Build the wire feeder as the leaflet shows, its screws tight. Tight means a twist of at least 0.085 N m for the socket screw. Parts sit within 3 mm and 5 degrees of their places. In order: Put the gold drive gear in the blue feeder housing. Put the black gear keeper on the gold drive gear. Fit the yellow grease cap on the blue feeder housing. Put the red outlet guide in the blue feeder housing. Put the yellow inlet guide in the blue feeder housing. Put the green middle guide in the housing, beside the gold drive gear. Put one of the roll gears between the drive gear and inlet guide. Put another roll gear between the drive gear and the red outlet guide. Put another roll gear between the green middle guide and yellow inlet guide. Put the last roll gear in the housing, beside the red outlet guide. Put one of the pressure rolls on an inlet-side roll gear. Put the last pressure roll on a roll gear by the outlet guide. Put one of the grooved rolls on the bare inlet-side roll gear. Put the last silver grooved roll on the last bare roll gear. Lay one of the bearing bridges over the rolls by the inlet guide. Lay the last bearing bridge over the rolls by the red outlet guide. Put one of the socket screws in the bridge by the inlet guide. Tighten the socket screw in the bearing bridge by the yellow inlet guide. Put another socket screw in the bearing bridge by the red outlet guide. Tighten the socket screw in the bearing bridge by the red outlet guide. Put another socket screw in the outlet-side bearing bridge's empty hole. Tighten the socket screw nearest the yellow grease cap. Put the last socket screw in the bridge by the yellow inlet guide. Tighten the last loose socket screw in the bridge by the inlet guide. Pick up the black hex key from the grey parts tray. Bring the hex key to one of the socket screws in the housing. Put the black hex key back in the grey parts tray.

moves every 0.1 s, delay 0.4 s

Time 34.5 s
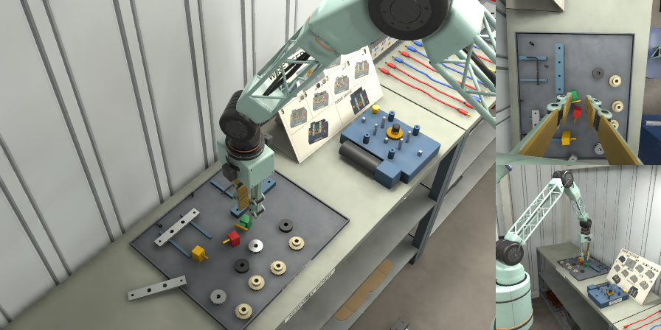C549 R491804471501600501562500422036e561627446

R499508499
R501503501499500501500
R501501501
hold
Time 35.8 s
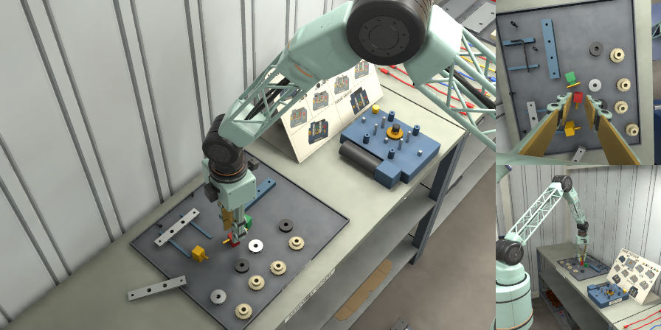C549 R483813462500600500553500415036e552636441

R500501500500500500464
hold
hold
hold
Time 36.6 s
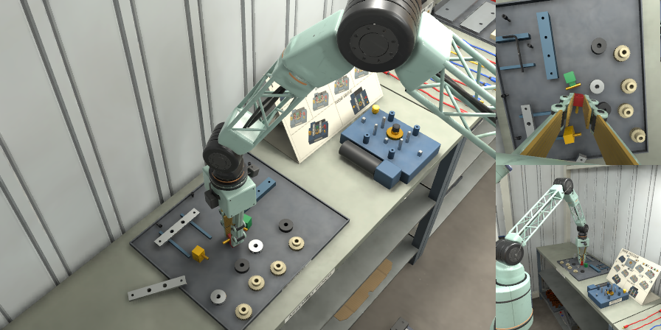C549 R483819462500600500553500415023e550639442

R510468510500495500500
R519469520500490500500
R531479531500485500500
R540491539500480499500
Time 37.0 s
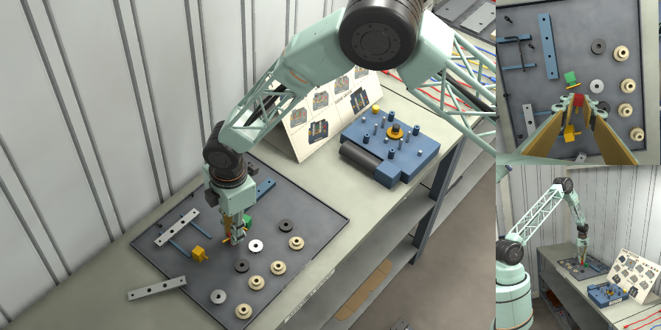C549 R483816462500600500554500416023e551638441

R543497543500478498500
R543497544500478498500
R543496544500479498500
R544497543501479498500
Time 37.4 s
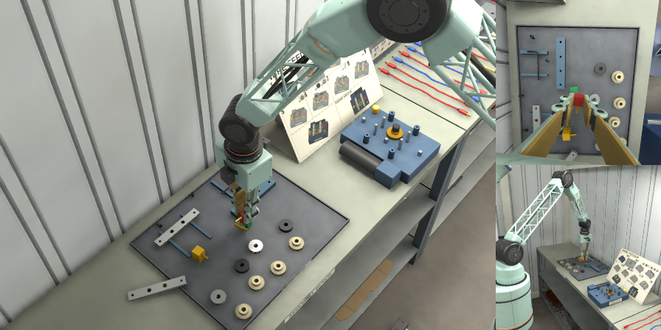C549 R491805471499600501565501424023e560627445

R544497543501478499500
R543496543501478499500
R543496544501478498500
R543497544502478498500
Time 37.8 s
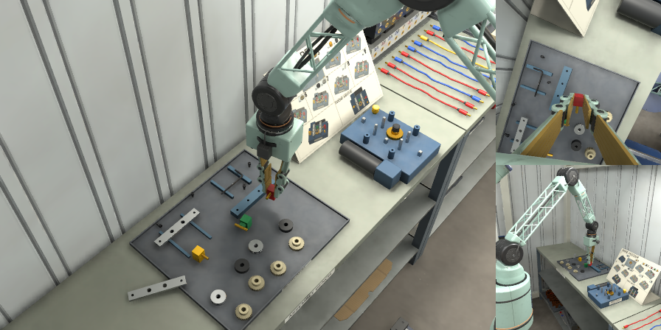C549 R512803493499600499589501454023e571623459

R543497544502478498500
R543497543501478498500
R543497543501478499500
R543497543501479499500
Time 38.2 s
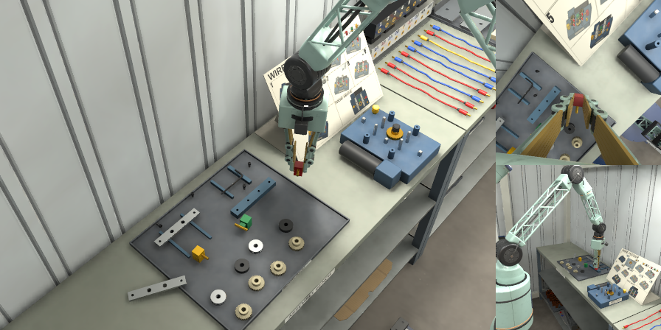C549 R531802512499600499599501487023e583619471

R544496544502479499500
R543497544502478498500
R543497544502478498500
R542497543501478498500
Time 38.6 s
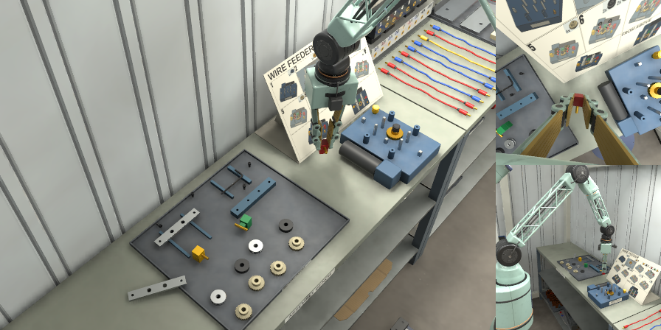C549 R547801529499600499599502517023e595618483

R540496541501480499500
R535498536502482499500
R524505526502487499500
R514513514502493498500
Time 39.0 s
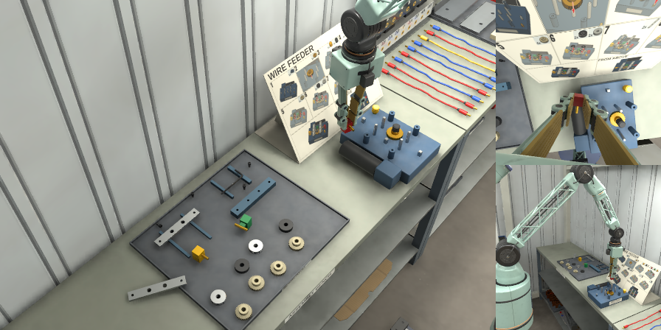C549 R568799551499600499585502552023e608618495

R505513506502497498500
R500507502
R499502500
R499501499500500500500
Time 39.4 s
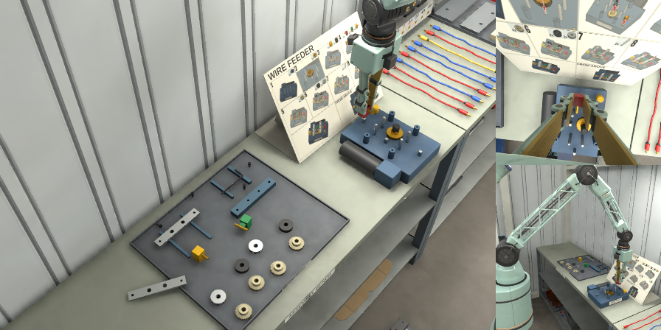C549 R582800565499600499570502571023e618620503

hold
hold
R500503500
R500505500
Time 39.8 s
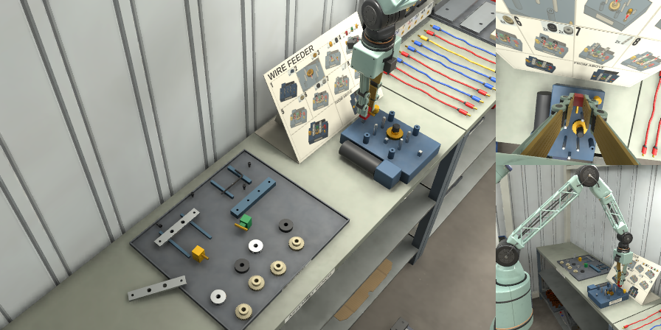C549 R582803565500600500569500572023e617622505

R500507501
R500507500
R500509500
R500509500
R500508500
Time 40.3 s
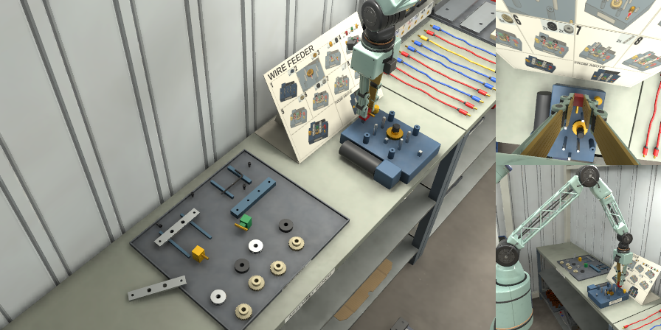C549 R582804565500600500569500572023e617623506

R500506500
hold
hold
R500502500500500500510
